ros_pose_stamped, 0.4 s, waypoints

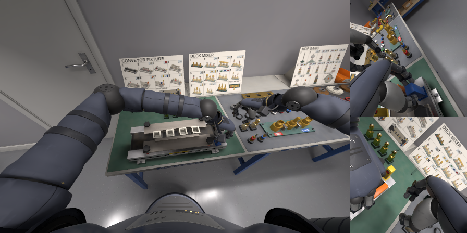R 478 -310 173, -1 -1 -100, 91 42 -1, 34, tips 15 23 124, 24 71 125, 6 72 125, -10 40 65, -22 39 59. L 406 -216 117, 0 -2 -100, -18 98 -2, 23, tips 15 -28 124, 24 -66 126, 6 -66 126, -10 -43 56, -22 -42 50. Base. Head 0 50. Camera 127 0 601, 64 0 -77, 0 -100 0
right_pose: {position: {x: 0.4778, y: -0.3104, z: 0.1726}, orientation: {x: -0.539, y: -0.843, z: 0.004, w: 0.000}}
right_gripper: {position: 0.0335}
right_thumb: {thumb_x: 0.0154, thumb_y: 0.0234, thumb_z: 0.1239}
right_index: {index_x: 0.0235, index_y: 0.0715, index_z: 0.1254}
right_middle: {middle_x: 0.0064, middle_y: 0.0723, middle_z: 0.1250}
right_ring: {ring_x: -0.0100, ring_y: 0.0402, ring_z: 0.0654}
right_little: {little_x: -0.0216, little_y: 0.0394, little_z: 0.0592}
left_pose: {position: {x: 0.4058, y: -0.2155, z: 0.1172}, orientation: {x: -0.089, y: 0.996, z: -0.008, w: 0.002}}
left_gripper: {position: 0.0232}
left_thumb: {thumb_x: 0.0152, thumb_y: -0.0277, thumb_z: 0.1244}
left_index: {index_x: 0.0240, index_y: -0.0656, index_z: 0.1258}
left_middle: {middle_x: 0.0062, middle_y: -0.0660, middle_z: 0.1255}
left_ring: {ring_x: -0.0100, ring_y: -0.0432, ring_z: 0.0558}
left_little: {little_x: -0.0218, little_y: -0.0418, little_z: 0.0505}
base: {forward: 0.0000, left: 0.0000, turn_left: 0.000}
head: {pan: 0.000, tilt: 0.874}

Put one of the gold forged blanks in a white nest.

right_pose: {position: {x: 0.4777, y: -0.3103, z: 0.1724}, orientation: {x: -0.539, y: -0.843, z: 0.004, w: 0.000}}
right_gripper: {position: 0.0374}
right_thumb: {thumb_x: 0.0153, thumb_y: 0.0204, thumb_z: 0.1240}
right_index: {index_x: 0.0239, index_y: 0.0723, index_z: 0.1254}
right_middle: {middle_x: 0.0064, middle_y: 0.0735, middle_z: 0.1252}
right_ring: {ring_x: -0.0105, ring_y: 0.0403, ring_z: 0.0657}
right_little: {little_x: -0.0214, little_y: 0.0394, little_z: 0.0589}
left_pose: {position: {x: 0.4079, y: -0.2011, z: 0.1507}, orientation: {x: -0.102, y: 0.995, z: -0.008, w: 0.001}}
left_gripper: {position: 0.0304}
left_thumb: {thumb_x: 0.0152, thumb_y: -0.0245, thumb_z: 0.1244}
left_index: {index_x: 0.0241, index_y: -0.0692, index_z: 0.1259}
left_middle: {middle_x: 0.0062, middle_y: -0.0691, middle_z: 0.1256}
left_ring: {ring_x: -0.0099, ring_y: -0.0406, ring_z: 0.0627}
left_little: {little_x: -0.0209, little_y: -0.0391, little_z: 0.0564}
base: {forward: -0.0001, left: 0.0000, turn_left: 0.000}
